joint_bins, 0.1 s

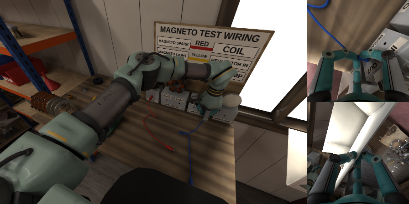R joints 157 64 -134 80 -128 148 -49, 388 -524 323, 0 0 -100, -100 2 0, 0, tips 0 -11 146, 4 2 146, -5 2 145. L joints 96 1 -104 64 -110 94 93, 581 -37 44, 6 0 -100, 51 86 3, 9, tips 0 14 134, 10 -6 130, -9 -9 133. Torso joints 305. Base. Head 23 42. Camera 102 29 507, 69 29 -67, 38 -92 0

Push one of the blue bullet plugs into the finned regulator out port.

128 128 128 128 128 128 128 61 128 128 128 128 128 128 128 128 128 128 128 127 127 127 127 128 0 128 128 128 128 128 128 128 128 128 128 128 128 128 128 128
